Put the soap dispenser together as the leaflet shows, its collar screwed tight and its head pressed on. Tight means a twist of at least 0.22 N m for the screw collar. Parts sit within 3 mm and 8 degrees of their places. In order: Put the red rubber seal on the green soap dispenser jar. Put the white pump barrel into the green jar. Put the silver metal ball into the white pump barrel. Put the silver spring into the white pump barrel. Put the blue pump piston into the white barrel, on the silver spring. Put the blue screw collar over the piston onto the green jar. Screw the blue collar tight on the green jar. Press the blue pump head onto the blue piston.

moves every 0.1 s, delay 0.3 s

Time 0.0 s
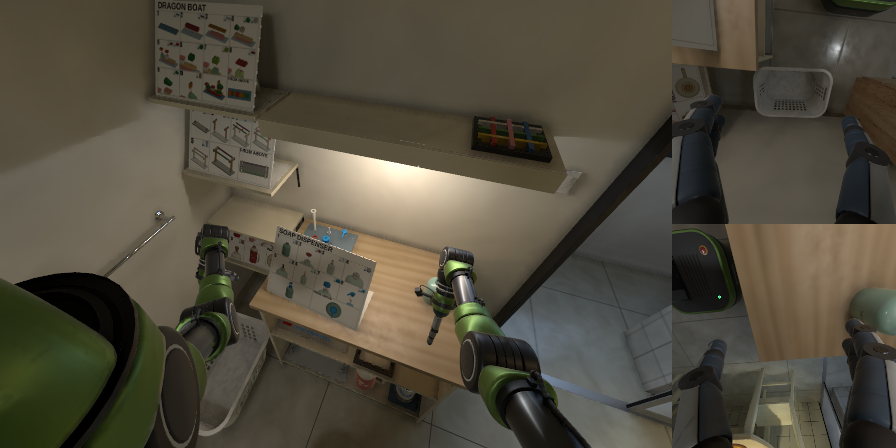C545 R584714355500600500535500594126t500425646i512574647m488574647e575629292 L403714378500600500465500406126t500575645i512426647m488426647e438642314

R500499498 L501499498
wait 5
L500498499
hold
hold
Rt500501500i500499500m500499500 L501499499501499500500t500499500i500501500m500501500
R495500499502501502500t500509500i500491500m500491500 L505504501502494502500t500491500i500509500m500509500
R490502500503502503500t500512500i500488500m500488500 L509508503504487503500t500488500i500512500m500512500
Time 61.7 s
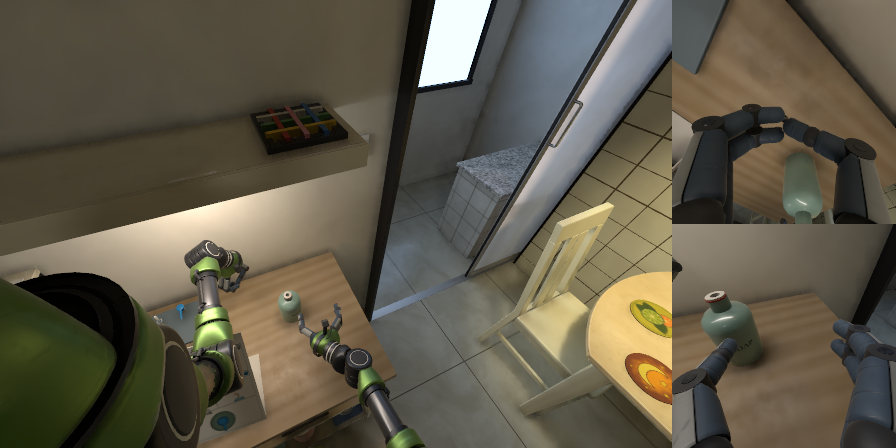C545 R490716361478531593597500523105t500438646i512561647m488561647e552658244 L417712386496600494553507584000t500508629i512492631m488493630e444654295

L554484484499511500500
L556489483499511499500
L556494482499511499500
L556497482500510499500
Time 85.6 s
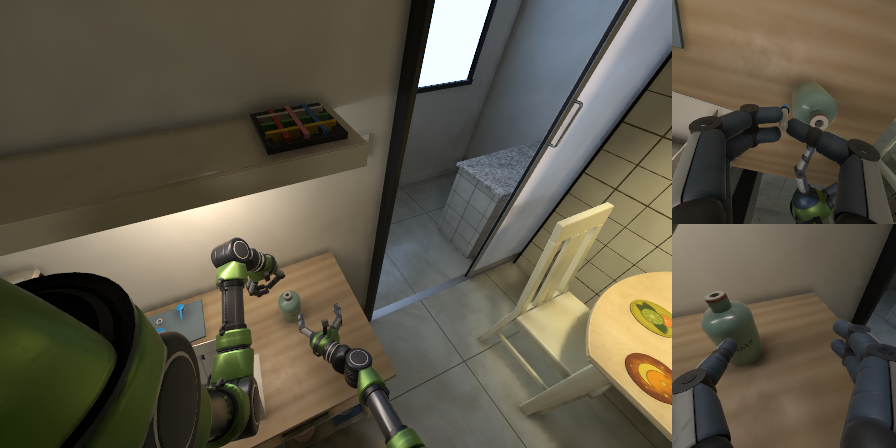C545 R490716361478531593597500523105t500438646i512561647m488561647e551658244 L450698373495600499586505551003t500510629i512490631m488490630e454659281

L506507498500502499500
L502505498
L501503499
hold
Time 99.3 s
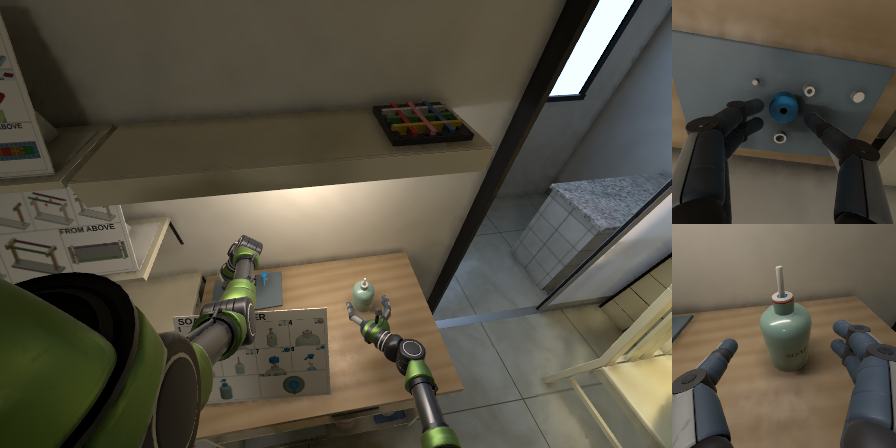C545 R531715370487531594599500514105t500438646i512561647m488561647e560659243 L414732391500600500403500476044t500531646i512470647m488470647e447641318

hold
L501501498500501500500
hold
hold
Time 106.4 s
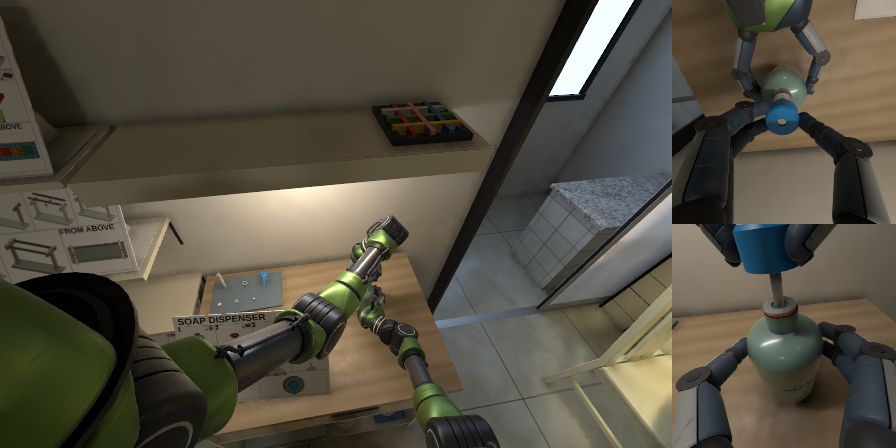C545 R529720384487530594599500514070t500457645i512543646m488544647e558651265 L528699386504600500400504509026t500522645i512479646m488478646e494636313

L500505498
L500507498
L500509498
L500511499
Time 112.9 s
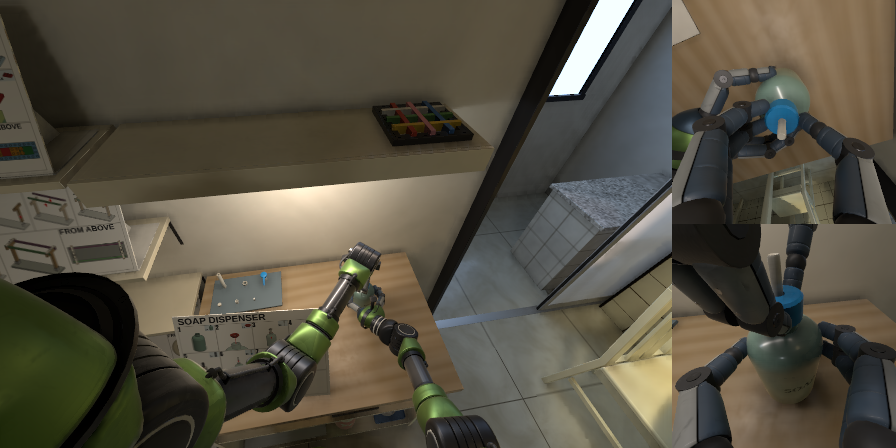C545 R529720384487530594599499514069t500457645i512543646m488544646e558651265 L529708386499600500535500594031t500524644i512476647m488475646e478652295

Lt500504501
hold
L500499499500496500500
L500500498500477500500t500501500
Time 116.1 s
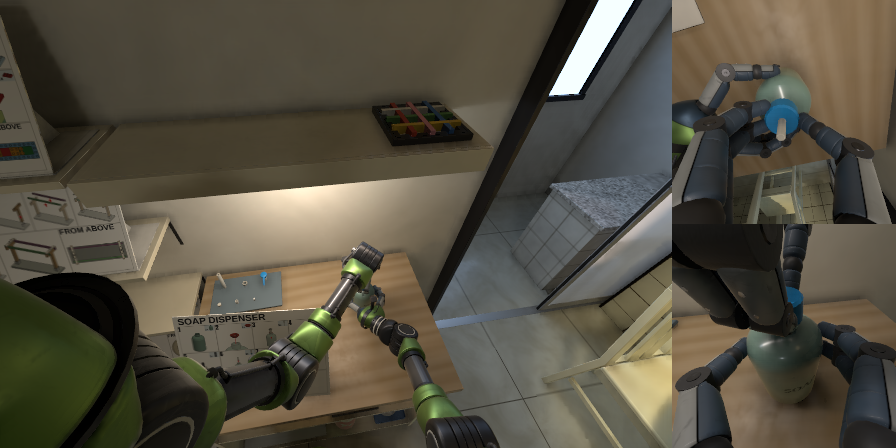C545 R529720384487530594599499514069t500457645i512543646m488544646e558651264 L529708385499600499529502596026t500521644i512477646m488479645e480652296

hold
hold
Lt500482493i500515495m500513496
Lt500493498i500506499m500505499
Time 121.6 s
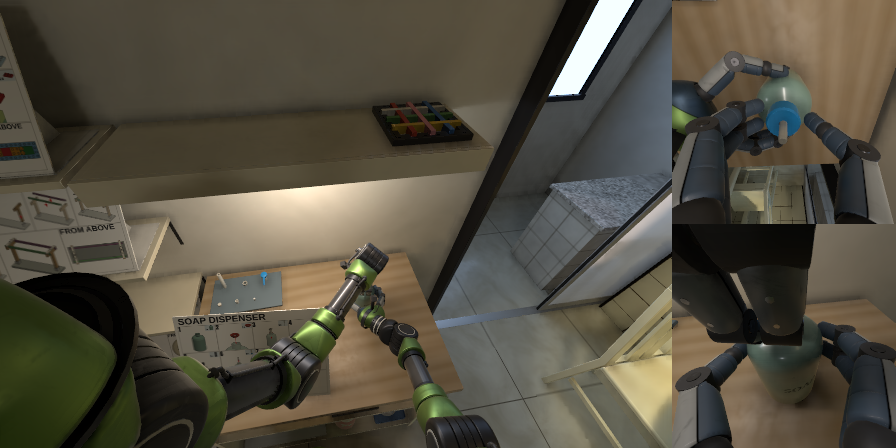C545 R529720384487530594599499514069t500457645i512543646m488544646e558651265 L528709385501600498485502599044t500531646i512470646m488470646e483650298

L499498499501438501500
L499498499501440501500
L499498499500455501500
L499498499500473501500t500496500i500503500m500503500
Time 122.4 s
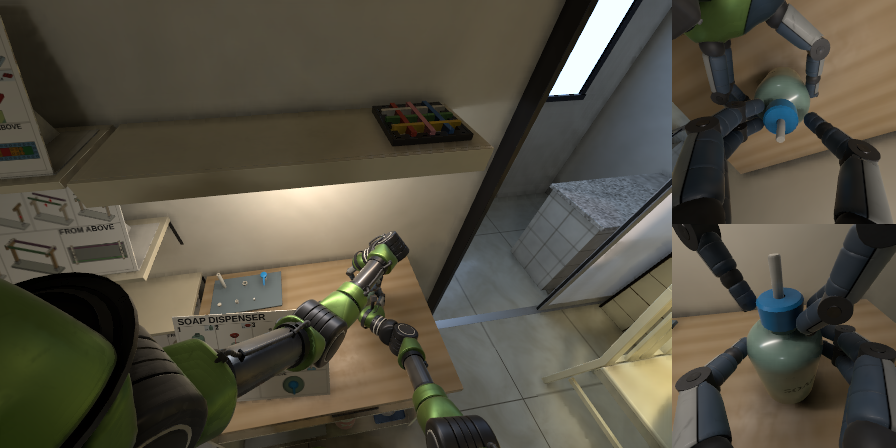C545 R529720384487530594599499514069t500457645i512543646m488544646e558651264 L528708385501600500404500529040t500529646i512472646m488471646e494637311

L500499500500550500500t500487497i500511498m500510498
L499499499500558500500t500478491i500518494m500518495
L499499499501561500500t500475489i500521493m500520494
L499499499501562500500
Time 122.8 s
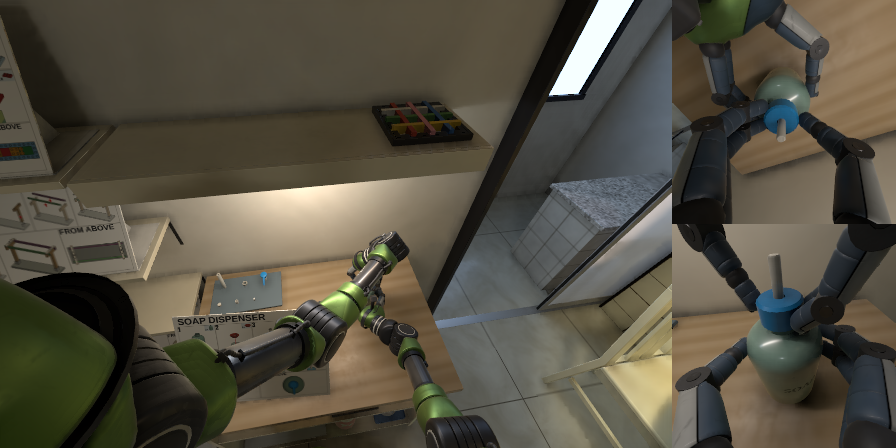C545 R529720384487530594599499514069t500457645i512543646m488544646e558651264 L528708385501600500408501539032t500524645i512475646m488475646e493639310

L500499499501562500500m500520494
L500499500501562500500m500520493
L500499500502562500500
L499499500502560499500t500481492i500516495m500516495
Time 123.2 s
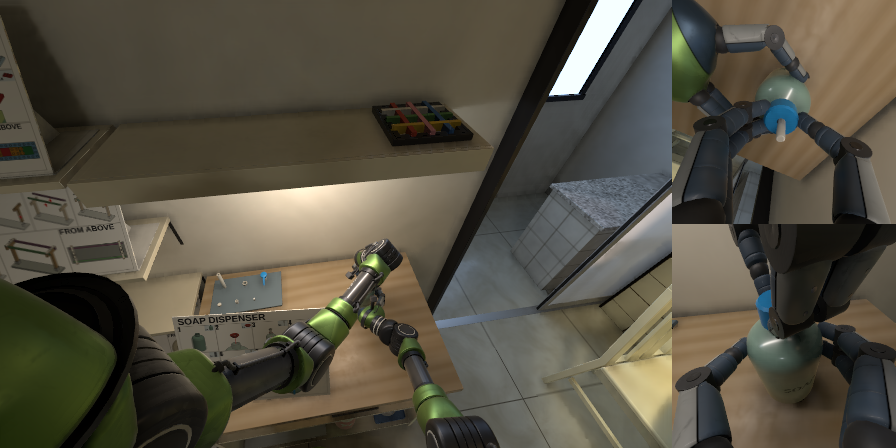C545 R529720384487530594599499514069t500457645i512543646m488544646e558651264 L529709385501600498456502590026t500521644i512478646m488477646e485649299

L499499500502546499500t500492498i500506499m500506499
Lt500501500i500499500m500499500
Lt500502500i500498500m500498500
Lt500502500i500497500m500497500
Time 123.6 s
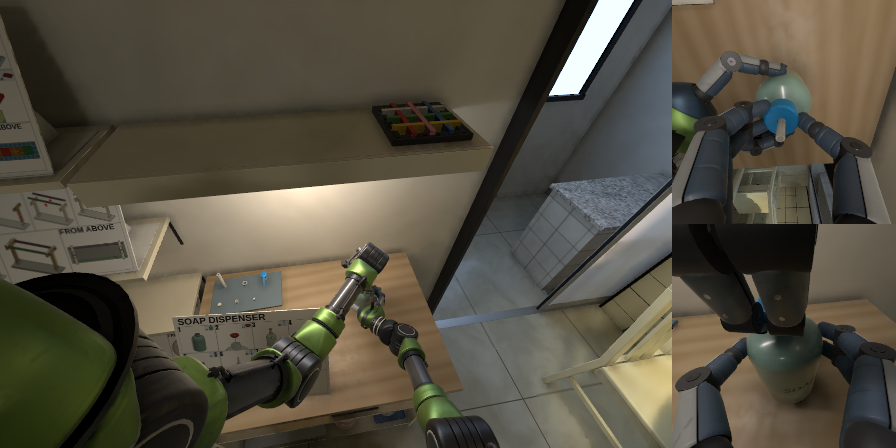C545 R529720384487530594599499514069t500457645i512543646m488544646e558651265 L529709385499600498520502598026t500521644i512478646m488477646e479652295

Lt500503500i500496500m500496500
L500499499t500506500i500495500m500495500
Li500496500
Lm500498500
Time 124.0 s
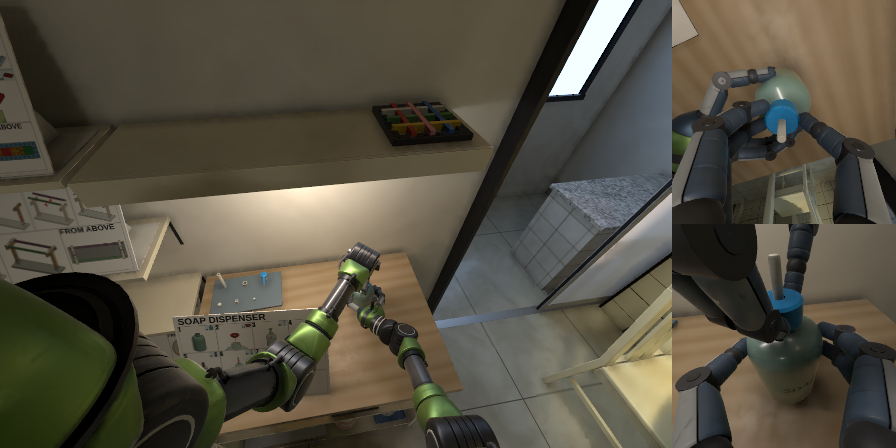C545 R529720384487530594599499514069t500457645i512543646m488544646e558651265 L529709386500600500535500594033t500524645i512475646m488474646e478652295

Lt500502501
L500499499500498500500i500499500
L500499499500484500500
L500499499500466500500
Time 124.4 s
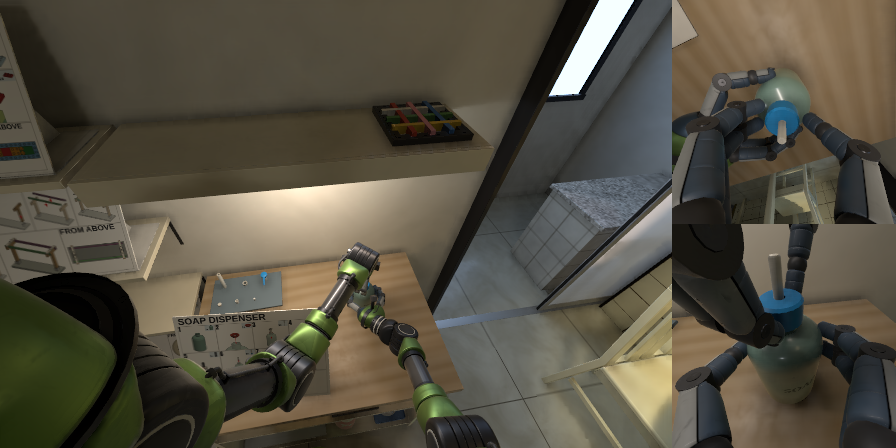C545 R529720384487530594599499514069t500457645i512543646m488544646e558651265 L529708386500600500536500593042t500530645i512471646m488470646e478652295

L500499499500451500500
L499499499500442500500
L499499500501439501500
L499498500501438501500
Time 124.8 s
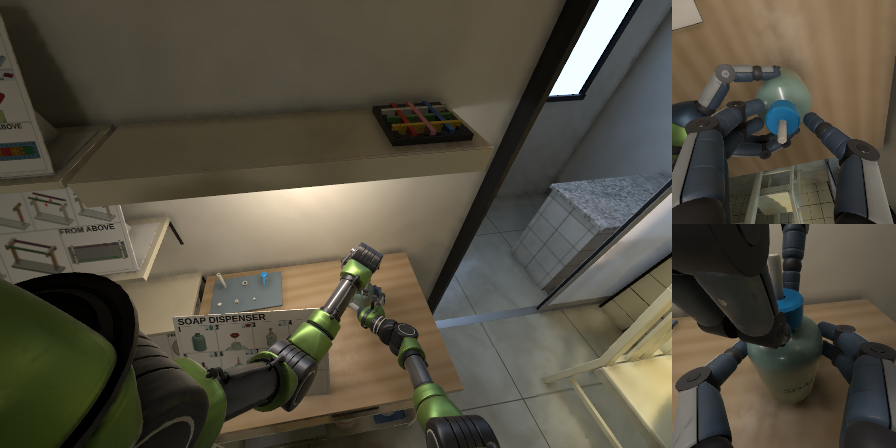C545 R529720384487530594599499514069t500457645i512543646m488544646e558651265 L529709386500600499516501599043t500531646i512470646m488470646e479652295

L500498500501438501500
L499498499501438501500
L499499499501438501500
L499499499501440501500
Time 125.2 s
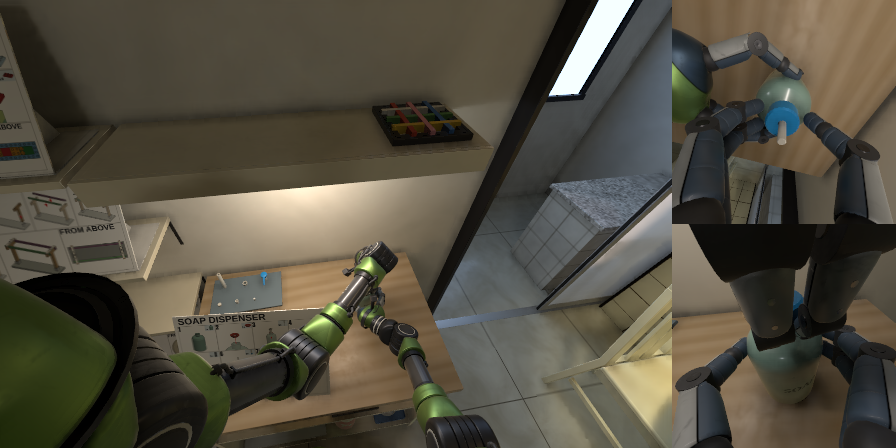C545 R529720384487530594599499514069t500457645i512543646m488544646e558651265 L528709385501600499446502584043t500531646i512470646m488470646e487647301

L499498499500455501500
Lt500496500i500503500m500503500
L499498498500488501500t500489500i500511500m500511500
Lt500494498i500504499m500504499
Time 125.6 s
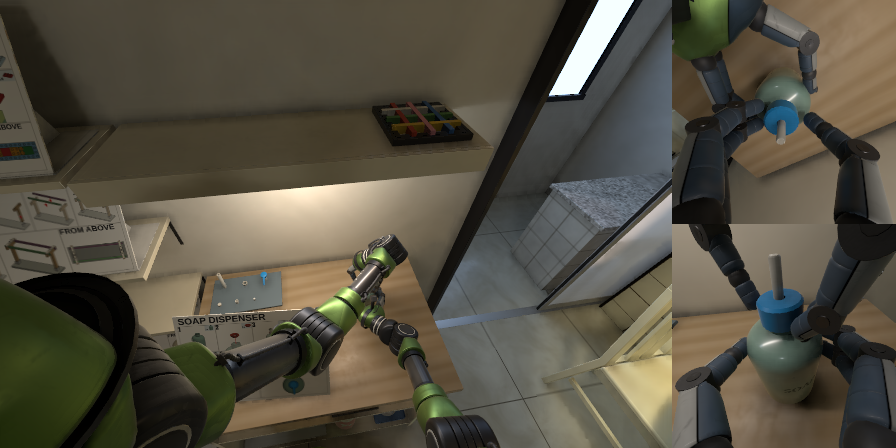C545 R529720384487530594599499514069t500457645i512543646m488544646e558651265 L528709385501600500407501536043t500531646i512470646m488470646e494639310

Lt500498500i500502500m500501500
Lt500496499i500504499m500503499
Lt500485495i500512497m500512497
Lt500476490i500519494m500519494
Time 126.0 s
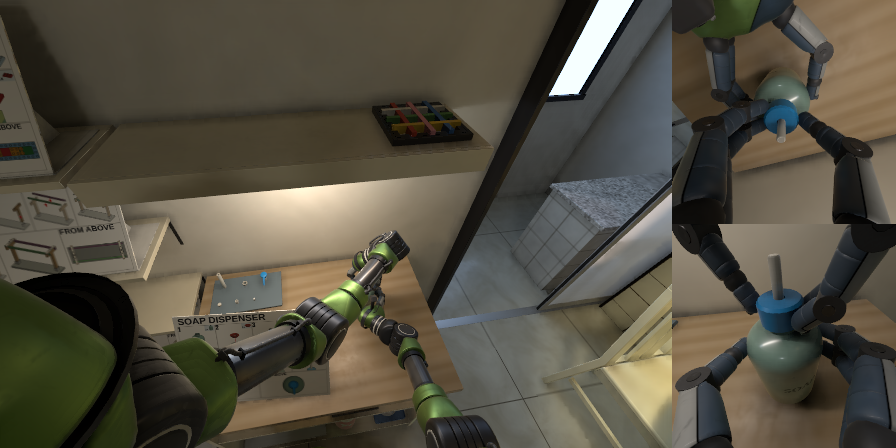C545 R529720384487530594599499514069t500457645i512543646m488544646e558651265 L528708385500600500404500526033t500524645i512475646m488474646e495637311

Lt500475489i500521493m500521493
Lm500521493
L500498499500502500500i500521493
L500498500500517500500
L500498500500535500500
L500499500500550500500
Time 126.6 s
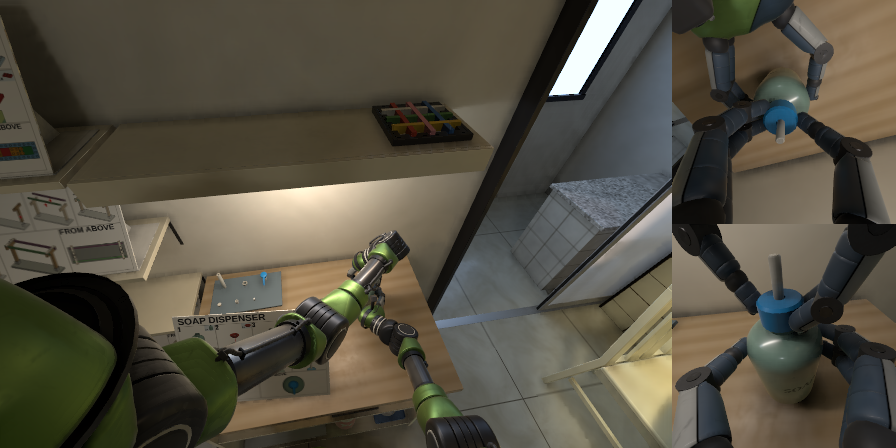C545 R529720384487530594599499514069t500457645i512543646m488544646e558651264 L528709385500600500404500526027t500521644i512477646m488476646e495637311

L500499500500557500500
L500499499501560500500
L500499499501562500500
L500499499501562500500
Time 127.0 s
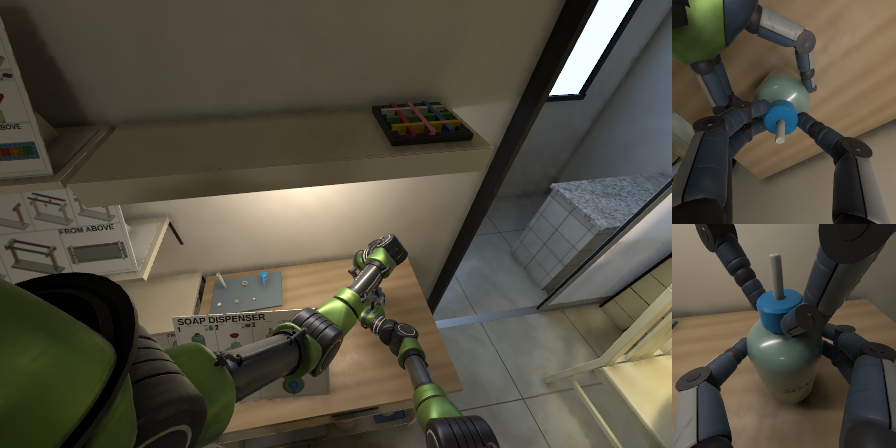C545 R529720384487530594599500514069t500457645i512543646m488544646e558651264 L528709385501600499419501558027t500521644i512477646m488476646e492641307

L500499499501562500500
L500499499501562499500
L500499499501560499500t500481493i500516495m500516495
L500499499502545499500t500492498i500506499m500506499
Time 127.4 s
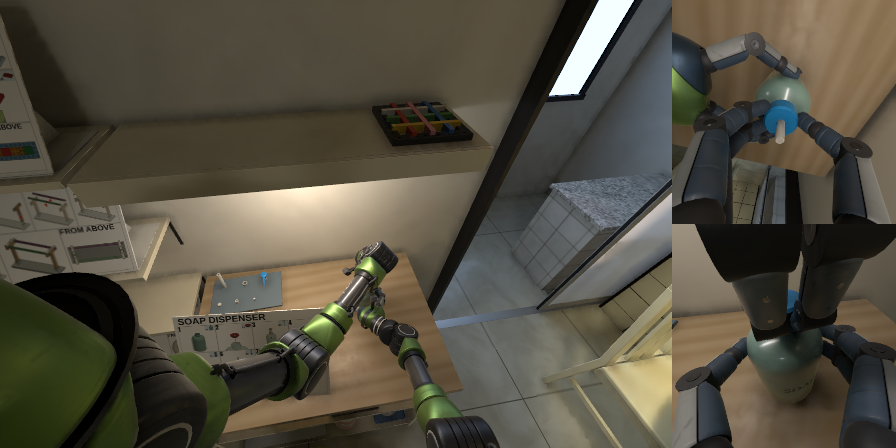C545 R529720384487530594599499514069t500457645i512543646m488544646e558651264 L529709385500600498480502598027t500521644i512477646m488477646e483650298

L500499499502527499500t500501500i500499500m500499500
L499499499t500502500i500498500m500498500
Lt500502500i500497500m500496500
Lt500503500i500496500m500496500
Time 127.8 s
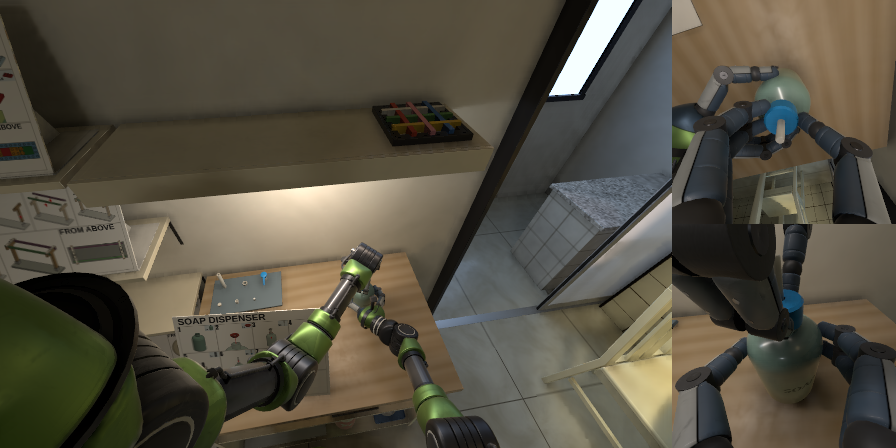C545 R529720384487530594599499514069t500457645i512543646m488544646e558651264 L529709386499600500530501595029t500522645i512477647m488476646e479652295

Lt500505500i500495500m500496500
Lt500506500
Lt500504500
hold
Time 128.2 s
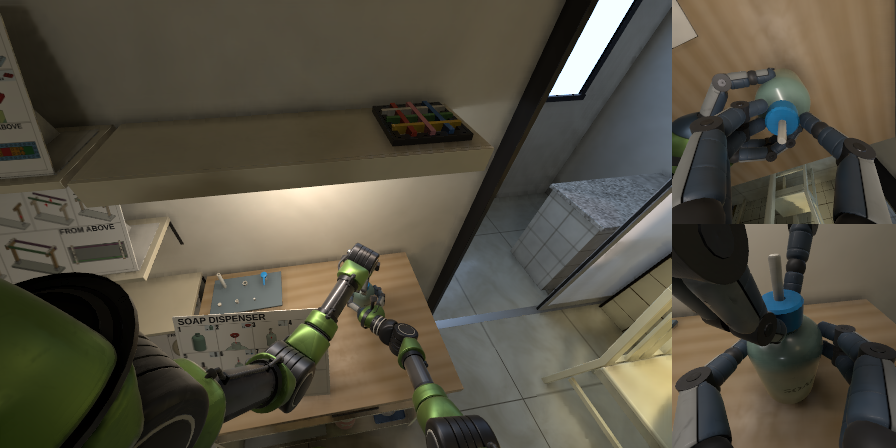C545 R529720384487530594599499514069t500457645i512543646m488544646e558651265 L529709386500600500536500593036t500526645i512473647m488472646e478653295

L500499499500498500500
L500499499499483500500
L500500499499465500500
L500500499500450500500
L499500500500443500500
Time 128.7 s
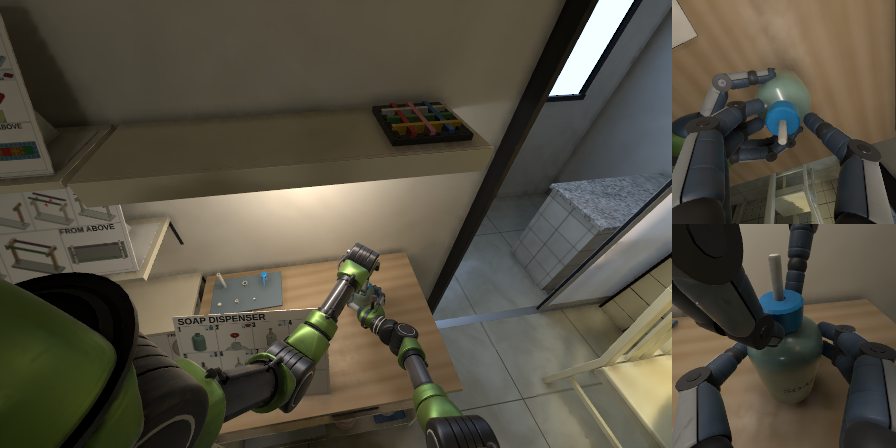C545 R529720384487530594599499514069t500457645i512543646m488544646e558651265 L529709386500600500535500594043t500531645i512470647m488470646e478653295

L500499500501440501500
L499498500501438501500
L500498500501438501500
L499498500501438501500
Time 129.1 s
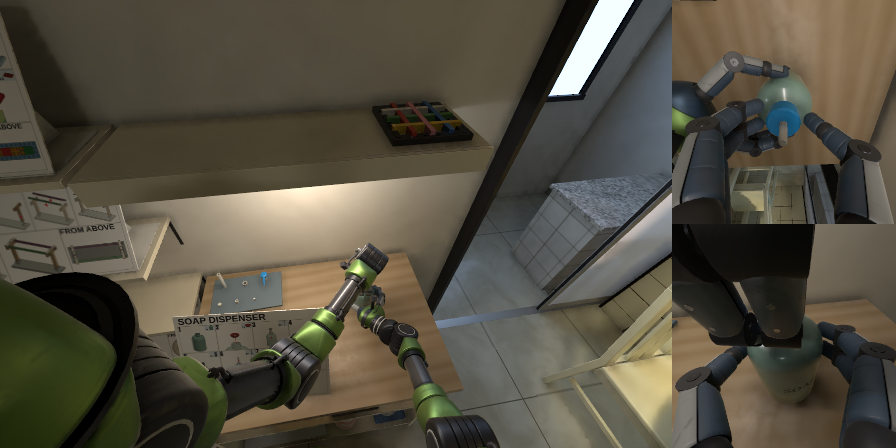C545 R529720384487530594599499514069t500457645i512543646m488544646e558651265 L528709385501600498485502599043t500531645i512470647m488470646e483650298

L499498499501438501500
L499498498501440501500
L499498498500455501500
Lt500497500i500503500m500503500
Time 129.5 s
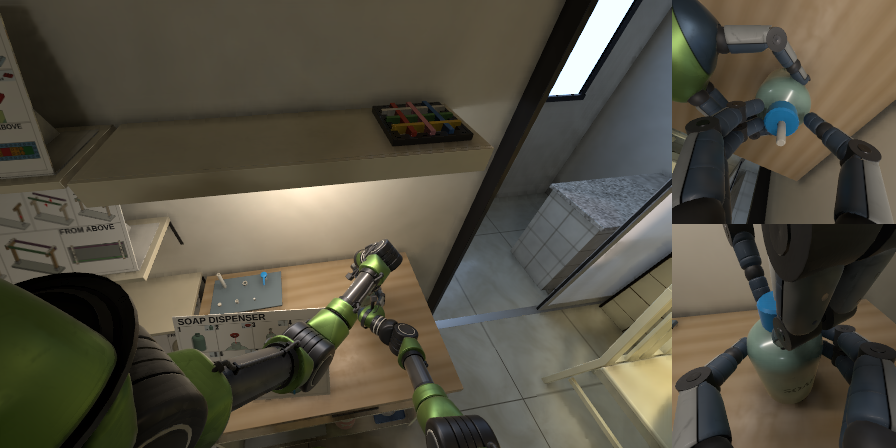C545 R529720384487530594599499514069t500457645i512543646m488544646e558651265 L528709385501600499427501568043t500531645i512470647m488470646e491643306

L499498499500488501500t500489500i500511500m500511500
L500499500500497500500t500495499i500505499m500504499
L500499500500515500500t500487496i500510497m500510497
L500500500500534500500t500482492i500515494m500516494
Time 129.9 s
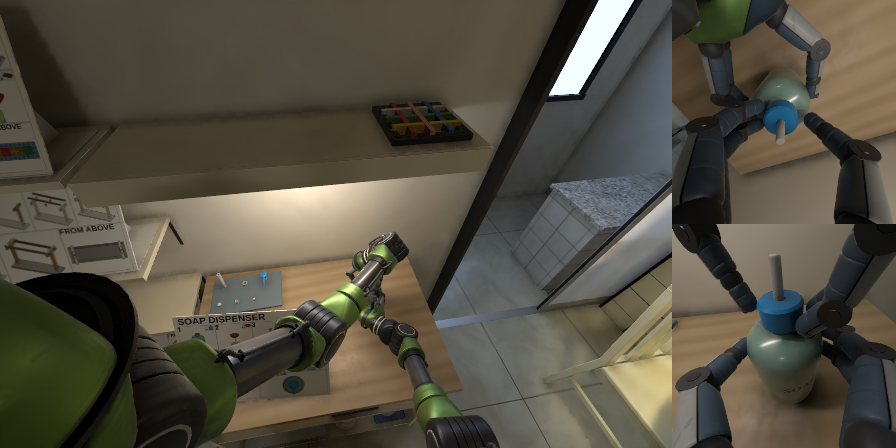C545 R529720384487530594599499514069t500457645i512543646m488544646e558651264 L528709385501600500404501529040t500529645i512472647m488472646e494638311

L500499500500550500500t500480491i500518494m500518494
L500498500500558500500t500479492i500519494m500520494
L500498500501561500500i500519494
L500498500501562500500
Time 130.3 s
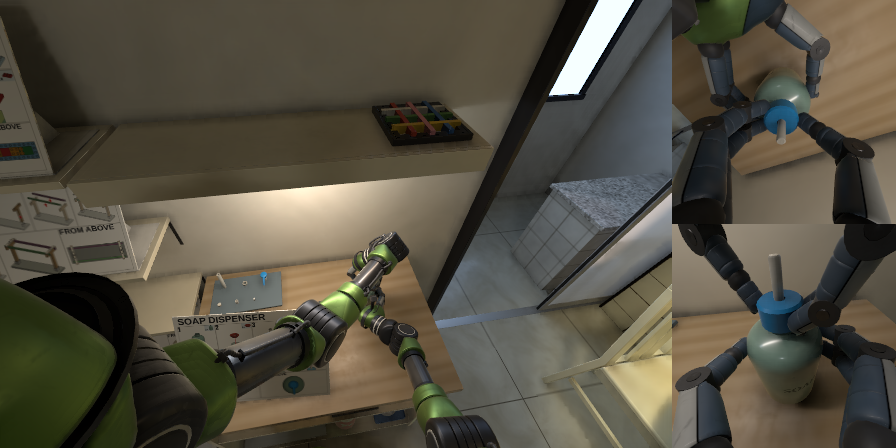C545 R529720384487530594599499514069t500457645i512543646m488544646e558651264 L528709385501600500408501539027t500521643i512477646m488476646e493639309

L500499499502562500500
L500499499502562500500
L500499499501562500500
L500499499501560499500t500482493i500514495m500515495
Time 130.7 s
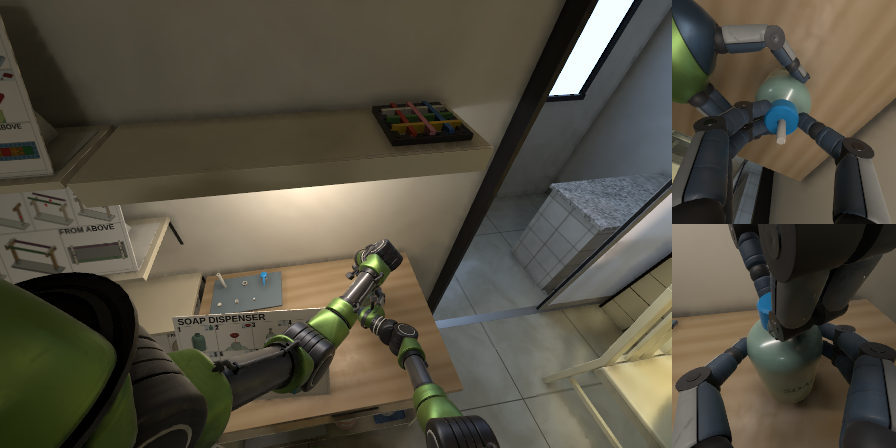C545 R529720384487530594599499514069t500457645i512543646m488544646e558651264 L529709385500600498456502590026t500521643i512478646m488478646e485649299

L500499500501545499500t500493498i500505499m500506499
L499498500502527499500t500501500i500499500m500499500
Lt500502500i500498500m500498500
Lt500502500i500497500m500497500
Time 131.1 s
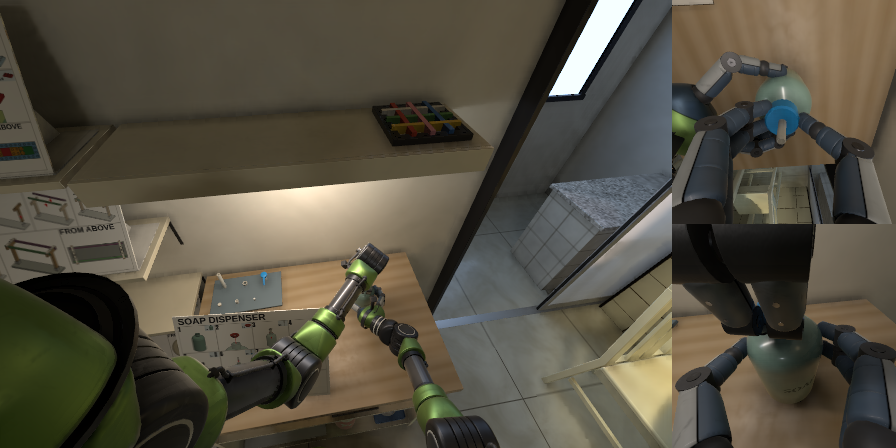C545 R529720384487530594599499514069t500457645i512543646m488544646e558651264 L529709385499600498513502599026t500522644i512479646m488478646e480652296

Lt500503500i500496500m500496500
Lt500503500
Lt500502500
Lt500502501i500497500m500498500
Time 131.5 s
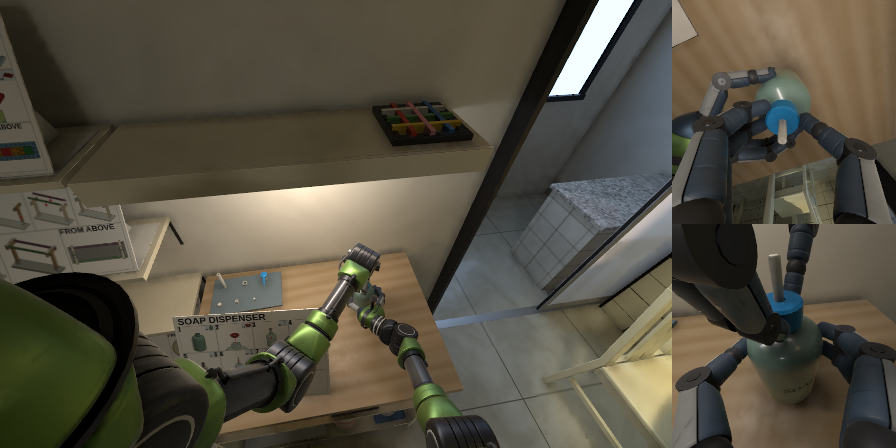C545 R529720384487530594599499514069t500457645i512543646m488544646e558651265 L529709386500600500535500594032t500525644i512477646m488475646e478653295

Lt500503501i500497500m500498500
L501500499500498500500
L500500499499484500500
L500499499499466500500t500502500m500499500
L499499499500450500500
L499499499501442500500
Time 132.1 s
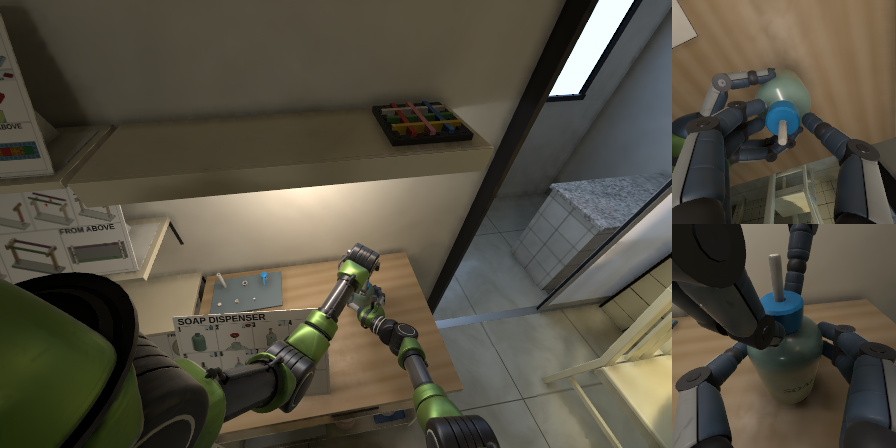C545 R529720384487530594599499514069t500457645i512543646m488544646e558651265 L529709386500600500534500594041t500530645i512471646m488471646e478652295

L500499499501439500500
L500498500501438501500
L500498500501438501500
L499498500501438501500
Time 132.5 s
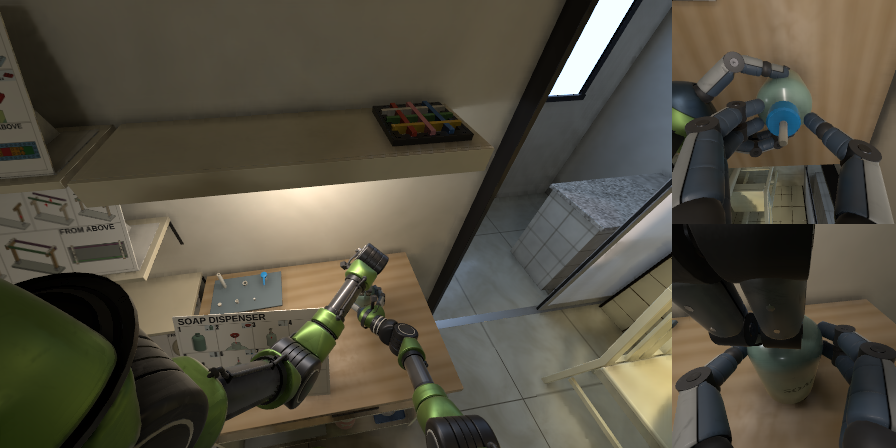C545 R529720384487530594599499514069t500457645i512543646m488544646e558651265 L528709385500600498493502600043t500531645i512471646m488470646e482651296

L499498499501438501500
L499498499500440501500
L499498499500455501500
Lt500498500i500503500m500503500
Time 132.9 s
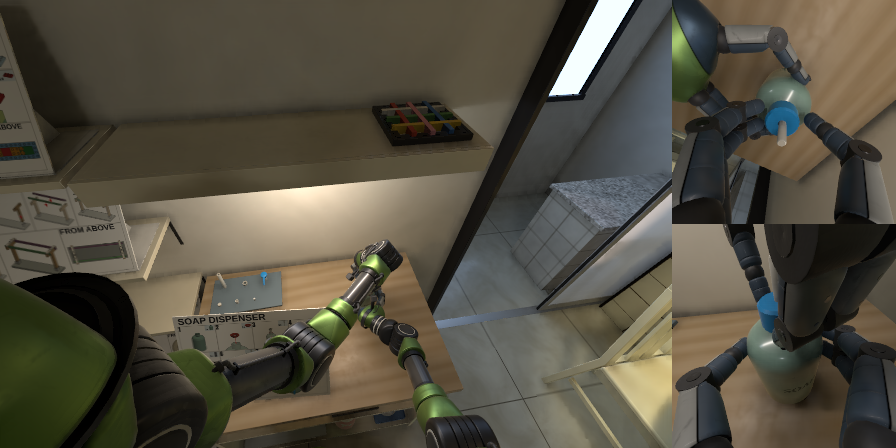C545 R529720384487530594599499514069t500457645i512543646m488544646e558651265 L528709385501600499427501568044t500531645i512471646m488470646e491643305

Lt500489500i500510500m500511500
L499499499500496500500t500495500i500503500m500503500
Lt500499500i500501500
Lt500496500i500499500
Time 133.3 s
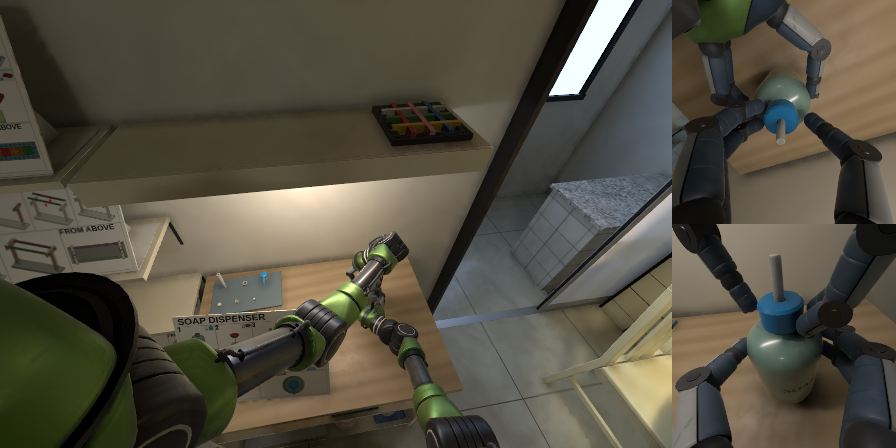C545 R529720384487530594599499514069t500457645i512543646m488544646e558651265 L528709385501600500405501530043t500531645i512471646m488471646e494638311

Lt500496500
hold
Lt500497499i500504499m500504499
Lt500489496i500511497m500511497
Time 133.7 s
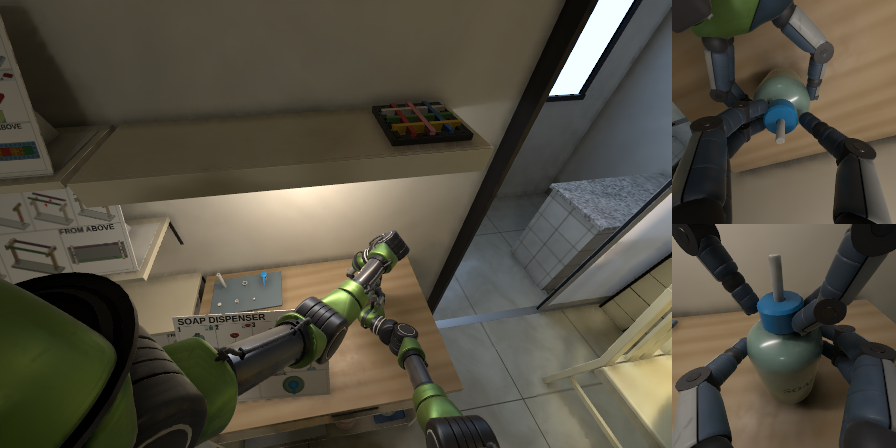C545 R529720384487530594599499514069t500457645i512543646m488544646e558651265 L528709385501600500404501527034t500525645i512474646m488473646e495637312

L500499499500502500500t500483493i500516496m500516496
L500499500500516500500t500483493i500515496
L500499500500535500500t500483494i500515496m500515496
L501499500500550500500t500482493m500516495
L501499500501558500500i500515495
L501499500501561500500t500480492i500517495m500517495
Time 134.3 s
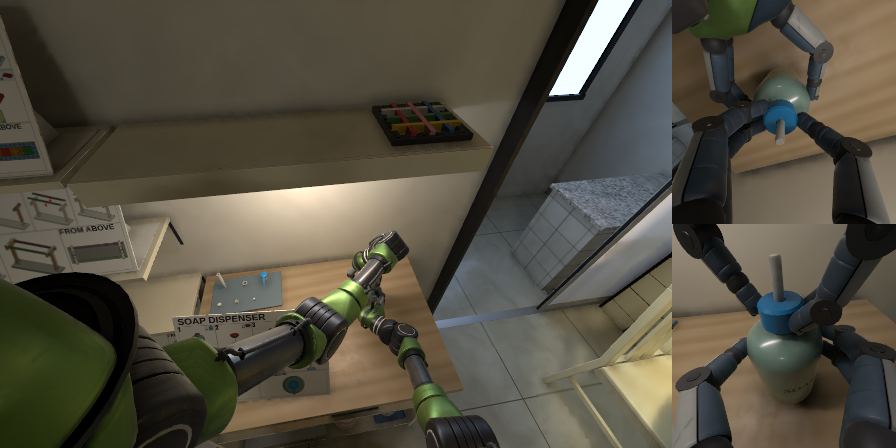C545 R529720384487530594599499514069t500457645i512543646m488544646e558651265 L528709385501600500405501530028t500521644i512477646m488475646e494638311

L500499500501561500500t500478491i500519494m500519494
L500499500501562500500t500477490m500520494
L500499499502562500500
L500499499502562499500
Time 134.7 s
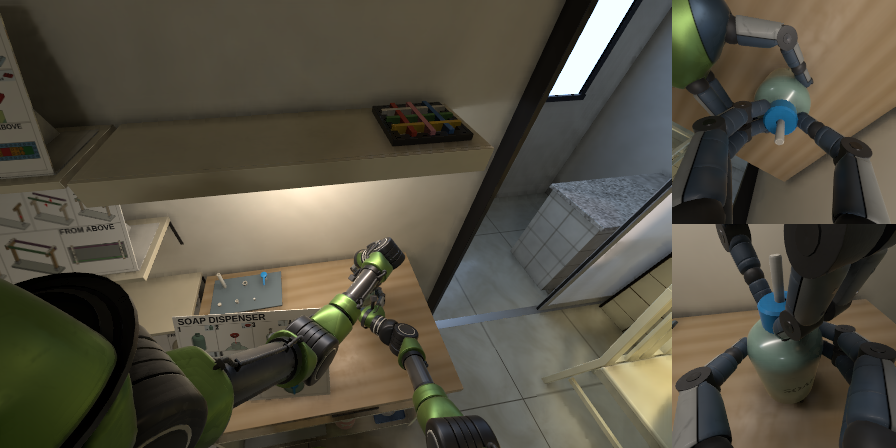C545 R529720384487530594599500514069t500457645i512543646m488544646e558651265 L529709385501600499436502576027t500521644i512477646m488476646e489645303

L500499499502560499500t500481492i500515495m500516495
L500499499501545499500t500492498i500506499m500506499
L500499499501528499500t500501500i500499500m500499500
Lt500502500i500498500m500497500
